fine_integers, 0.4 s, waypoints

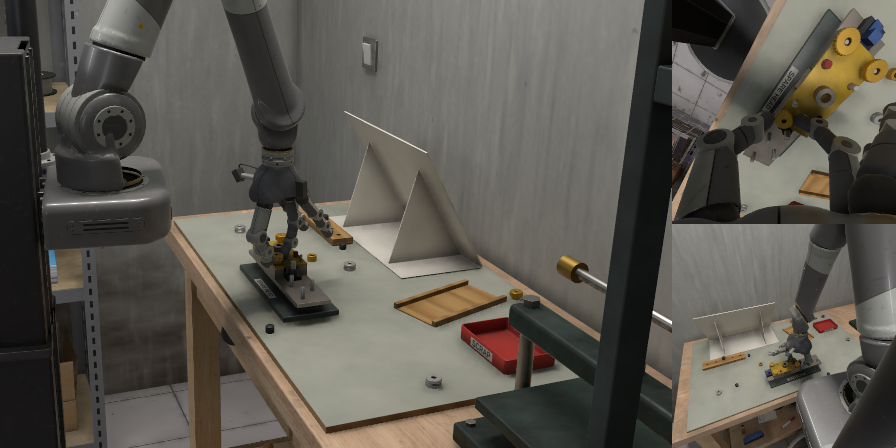R 372 93 105, 0 1 -100, 76 64 1, 27, tips 0 -27 176, 30 125 157, 0 24 178, -30 124 157. Base. Camera 54 -1498 707, 25 91 -32, 97 -25 3
37246,9292,10506,-13220,-28447,-188,2727,0,-2652,17582,3034,12459,15687,0,2405,17819,-3034,12421,15713,0,0,0

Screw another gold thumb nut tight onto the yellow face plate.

37270,9297,10503,-13231,-28437,-178,1943,0,-2252,17482,3034,12192,15870,0,1805,17619,-3034,12248,15894,1,6,0
